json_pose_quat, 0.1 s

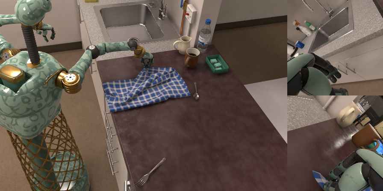R 532 -352 12, 1 -2 -100, 74 -68 2, 0, tips 13 25 103, 17 37 104, 3 37 104. L 345 192 102, 0 0 -100, -98 17 0, 22, tips 13 -22 105, 18 -57 106, 4 -57 106. Camera -709 -927 1173, 63 30 -72, 48 -88 5
{"right": {"position": [0.532, -0.352, 0.012], "rotation": [0.010, 0.916, 0.401, 0.003], "gripper": 0.000, "thumb": [0.013, 0.025, 0.103], "index": [0.017, 0.037, 0.104], "middle": [0.003, 0.037, 0.104]}, "left": {"position": [0.345, 0.192, 0.102], "rotation": [0.002, -0.643, 0.766, 0.000], "gripper": 0.022, "thumb": [0.013, -0.022, 0.105], "index": [0.018, -0.057, 0.106], "middle": [0.004, -0.057, 0.106]}}

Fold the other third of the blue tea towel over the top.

{"right": {"position": [0.531, -0.355, 0.024], "rotation": [0.011, 0.916, 0.401, 0.004], "thumb": [0.017, 0.061, 0.085], "index": [0.014, 0.015, 0.089], "middle": [0.005, 0.025, 0.097]}, "left": {"position": [0.346, 0.191, 0.102], "thumb": [0.012, -0.022, 0.105], "middle": [0.004, -0.057, 0.105]}}
